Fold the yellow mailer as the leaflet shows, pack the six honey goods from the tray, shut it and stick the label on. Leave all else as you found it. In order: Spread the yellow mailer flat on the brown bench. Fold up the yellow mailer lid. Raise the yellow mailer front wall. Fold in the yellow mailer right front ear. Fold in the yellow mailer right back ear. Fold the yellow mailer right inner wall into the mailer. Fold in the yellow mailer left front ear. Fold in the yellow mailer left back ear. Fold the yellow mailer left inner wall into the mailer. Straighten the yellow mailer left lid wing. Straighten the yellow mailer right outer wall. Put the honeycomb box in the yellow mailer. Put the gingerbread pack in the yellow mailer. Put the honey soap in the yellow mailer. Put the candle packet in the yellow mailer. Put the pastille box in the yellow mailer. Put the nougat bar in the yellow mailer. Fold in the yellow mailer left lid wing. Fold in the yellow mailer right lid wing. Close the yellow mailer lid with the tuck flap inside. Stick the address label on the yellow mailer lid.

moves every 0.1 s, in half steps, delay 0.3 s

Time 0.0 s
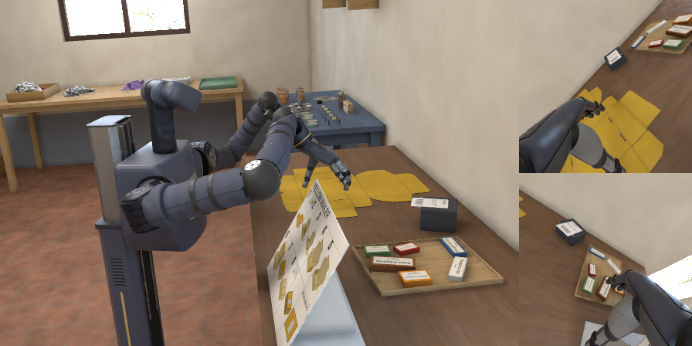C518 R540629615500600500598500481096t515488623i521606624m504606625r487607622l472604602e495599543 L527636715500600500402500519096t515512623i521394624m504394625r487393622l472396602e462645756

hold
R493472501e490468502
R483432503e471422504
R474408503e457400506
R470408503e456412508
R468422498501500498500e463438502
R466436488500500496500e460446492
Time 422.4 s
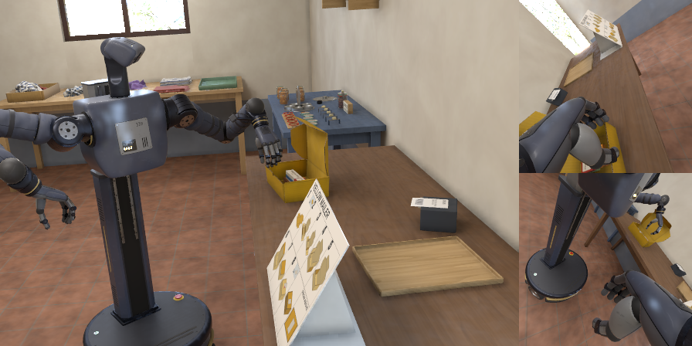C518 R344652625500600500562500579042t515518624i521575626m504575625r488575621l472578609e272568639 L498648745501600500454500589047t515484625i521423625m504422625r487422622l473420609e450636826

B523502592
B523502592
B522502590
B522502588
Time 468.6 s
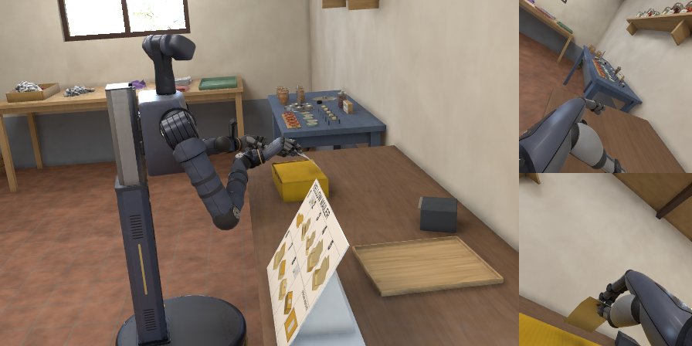C518 R527644755590541513541409496000t515541624i524550625m506553625r490543555l478541551e460674674 L497653830596527511511501401096t515512623i524394624m506394625r490460566l479461559e386657837

R492500507
R496500503
hold
hold
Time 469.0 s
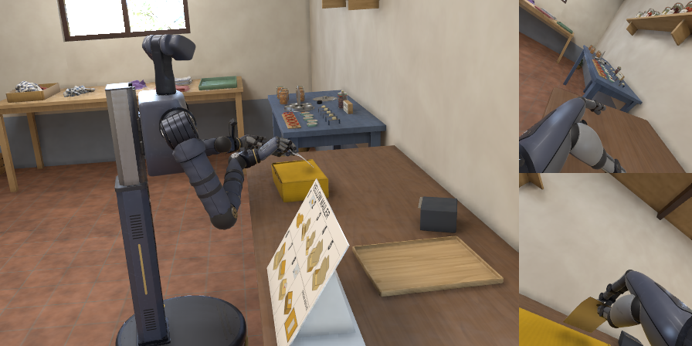C518 R523644758590541514542409496000t515541624i524550625m506553625r490543555l478541551e458675677 L497653830596527511511501401096t515512623i524394624m506394625r490460566l479461559e386657837

hold
R501504498500502500500
R504508497500504500500
R504512497500506500500
R505514498500508500500
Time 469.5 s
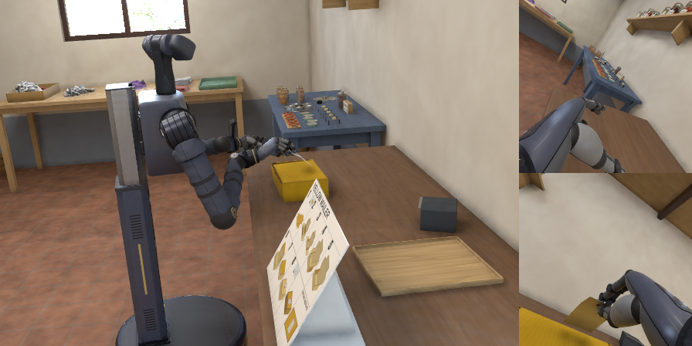C518 R523645759590541514542409496000t515541624i524550625m506553625r490543555l478541551e458675677 L497653830596527511511501401096t515512623i524394624m506394625r490460566l479461559e386657837

R504514497500506500500
R504510497500504500500
R501510498
R498508499499500502500
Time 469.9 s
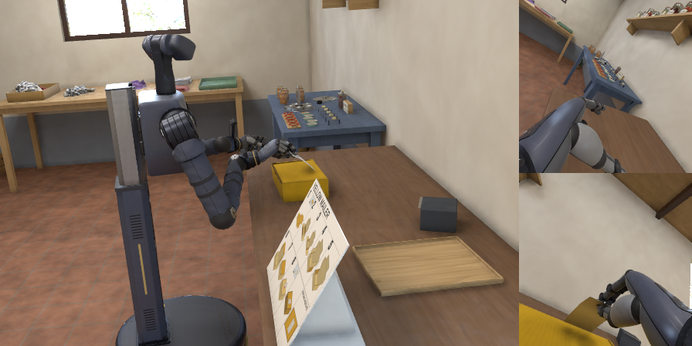C518 R524647758591541510541409494000t515541624i524550625m506553625r490543555l478541551e457675678 L497653830596527511511501401096t515512623i524394624m506394625r490460566l479461559e386657837

R494510499499500506500
R491510500500500509500
R489512499499500511500
R490514497498500513500
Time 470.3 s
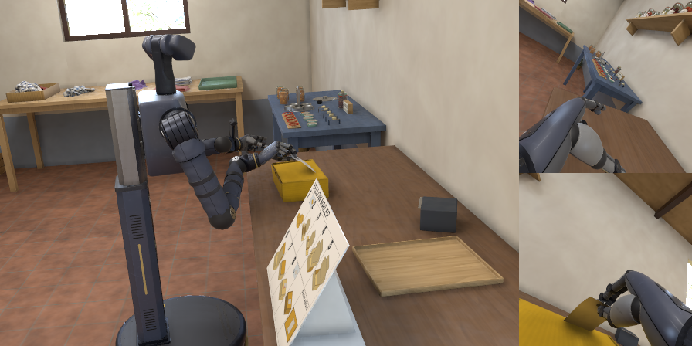C518 R524649758591542509542410494000t515541624i524550625m506553625r490543555l478541551e456676678 L497653830596527511511501401096t515512623i524394624m506394625r490460566l479461559e386657837

R492516498497500514500
R494516499497500514500e494502504
R494516499498500513500e496502503
R496516498498500513500t503514494i496490495
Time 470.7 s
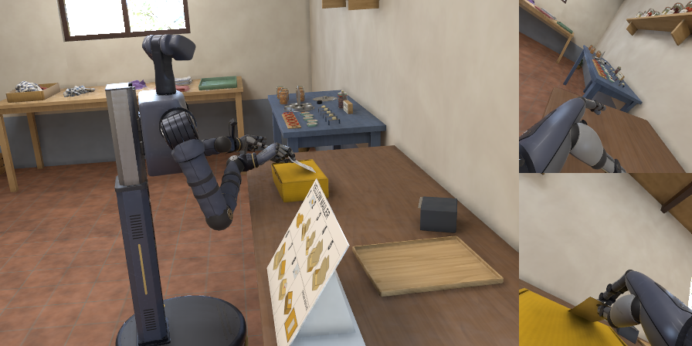C518 R522653757586549509550414495000t515541624i524550625m506553625r490543555l478541551e453676679 L497653830596527511511501401096t515512623i524394624m506394625r490460566l479461559e386657837

R498516499498500513500
R500516500499500511500
R500514500498500508500
R500510500499500506500
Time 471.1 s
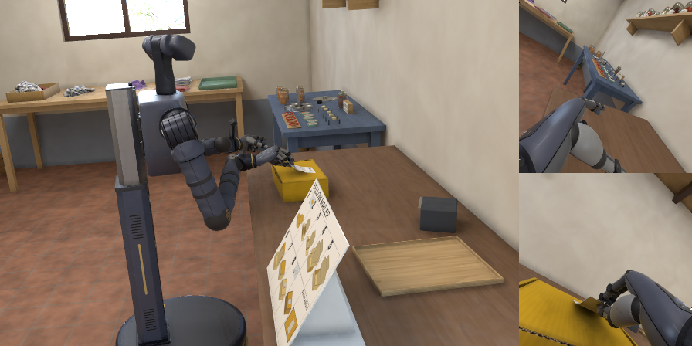C518 R520657757581559508559419496000t515540624i523550625m506552625r490543555l478541551e452677679 L497653830596527511511501401096t515512623i524394624m506394625r490460566l479461559e386657837

R500508500
R500506500499500502500
hold
hold
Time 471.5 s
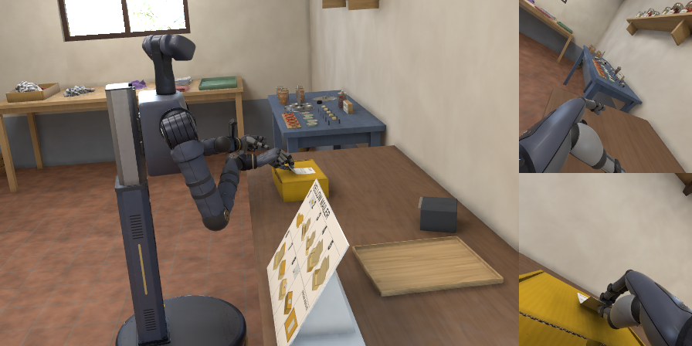C518 R520659757578562507563422496000t514540624i522550625m506552625r490543555l478541551e451677680 L497653830596527511511501401096t515512623i524394624m506394625r490460566l479461559e386657837

hold
R501502498
R502504496
hold
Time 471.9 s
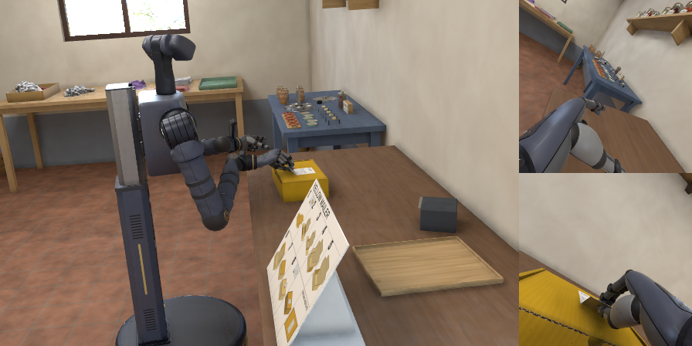C518 R520660757578563507563422497000t514540624i522550625m506552625r490543555l478541551e451677680 L497653830596527511511501401096t515512623i524394624m506394625r490460566l479461559e386657837

hold
hold
Rt502507498i499495498m500497498
R500498500t499500500i500499500m500499500
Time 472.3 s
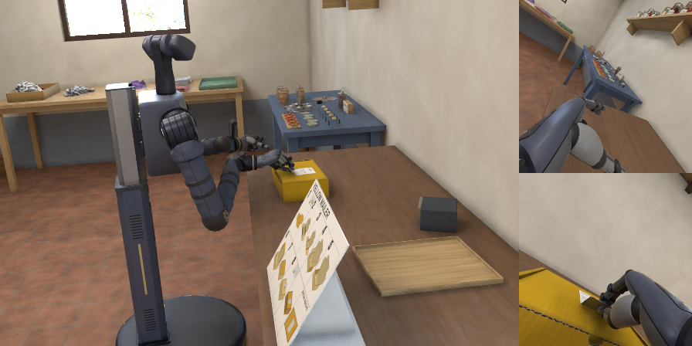C518 R520660757578563507563422497000t515540624i522550625m506552625r490543555l478541551e451677679 L497653830596527511511501401096t515512623i524394624m506394625r490460566l479461559e386657837

R498496499t500498500i500502500m500502500
Rt500497500i500503500m500503500
R487496498t500497500i500505500m500505500
R475496497t500495500i500508500m500506500r500499502l500499501
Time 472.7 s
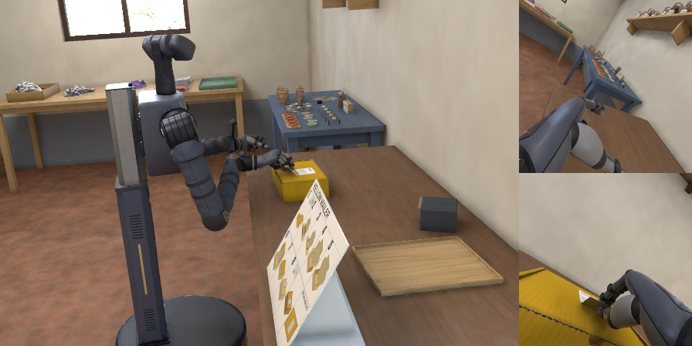C518 R520660757578563507563422497000t515538624i523550625m506553625r490543555l478541551e451677679 L497653830596527511511501401096t515512623i524394624m506394625r490460566l479461559e386657837

R466492497t500495500i501507500m500505500r500496503l501498505
R464490496t500495499r500499505l500499504
R466484497r500499504l500499503
R473480496i500501500m501501500r500500506l501499504
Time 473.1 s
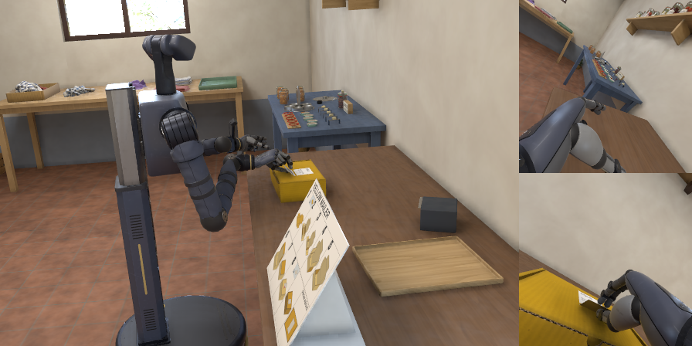C518 R516659756578563507563422497011t515533624i523558625m506559625r490542557l478540552e449678679 L497653830596527511511501401096t515512623i524394624m506394625r490460566l479461559e386657837

R483486498t501501500r500499505l501499504
Rr500500504l501500504
Rr500500502 L500500500
Rt501501500
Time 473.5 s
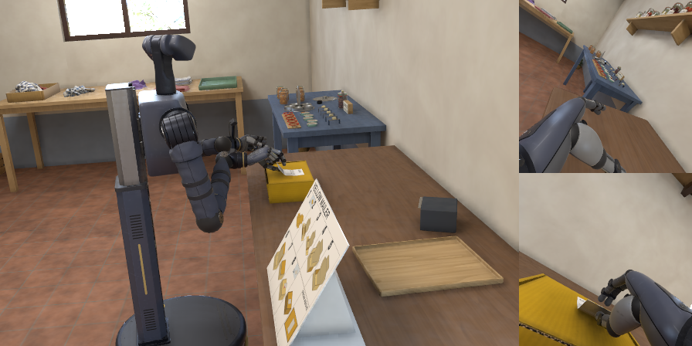C518 R510656756578563507563422497016t515530624i523560625m506561625r490540564l479539558e446678680 L497653830596527511511501401096t515512623i524394624m506394625r490460566l479461559e386657837

Rt501501501
Rt501501501
R501500498t501501501
hold
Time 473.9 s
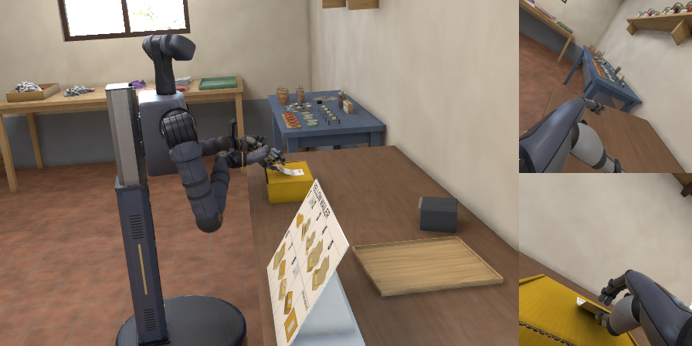C518 R510656756578563507563422497015t515530624i523560625m507561625r490540566l479539559e446678680 L497653830596527511511501401096t515512623i524394624m506394625r490460566l479461559e386657837

Rt500501500
hold
hold
R501500498 L505498494501504503500t500495501i500509501m500505500
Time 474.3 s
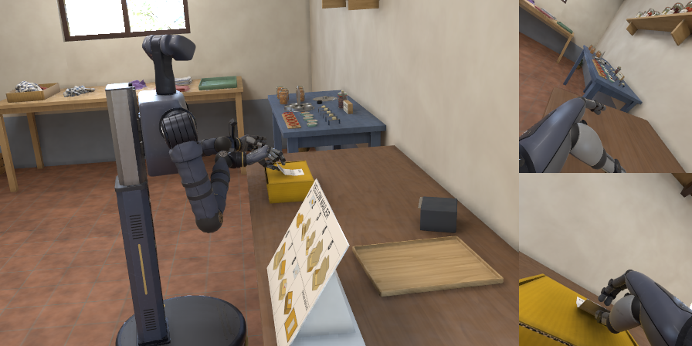C518 R511656756578563507563422497014t516531625i523560625m507561625r490540566l479539560e446678679 L497653830596527511511501401096t515512623i524394624m506394625r490460566l479461559e386657837

Rt499501499 L511498486503508504500
L518496477505514504500t500493501i500507501m500505500
L523494471505520507500t500493500i500506500m500505500
L528492465507526508500t500494500i500506500m500505500
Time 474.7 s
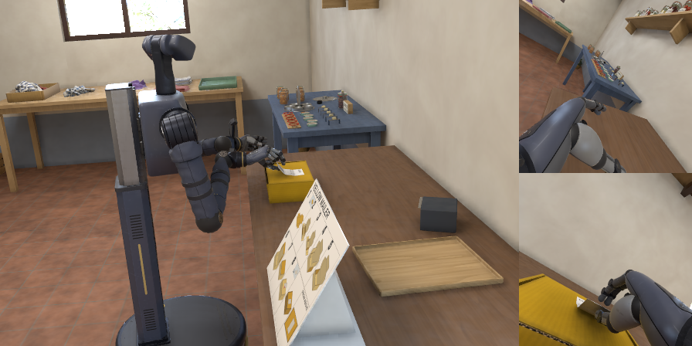C518 R511656756578563507563422497013t516532625i523560625m507561625r490540566l479539560e446678679 L498653828596528508508502400094t515508624i523402625m506398625r490460566l479461559e387657837

L531494459508530511500t500494500m500505500e525480526
Rt498499500e505498498 L532494458510530512500t500494500i500505500m500505500e529478527
L531494455510530512500t500494500i500505500m500505500e529480523
L530494457510530512500t500494500i500505500m500505500e527480522
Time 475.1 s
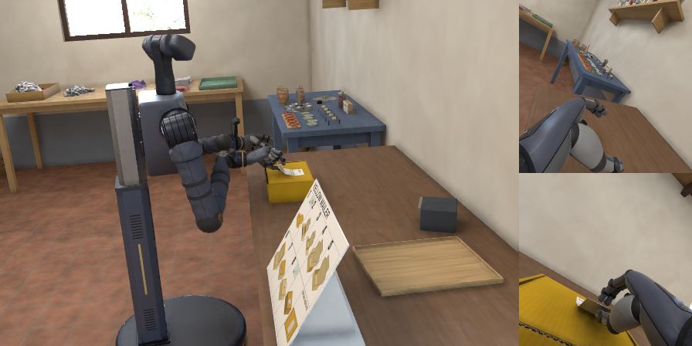C518 R511656756578563507563422497013t516533624i523560625m507561625r490540566l479539560e446678679 L504652820594534493490507401080t515501624i523408625m506403625r490460566l479461559e391655841

L529494459508532511500t500494500i500505500m500505500e527480522
L529496459508532511500t500494500i500505500m500505500e530480521
L527496458511530510500t500495500i500505500m500505500e532480520
L525496457511530510500t500495500i500505500m500505500
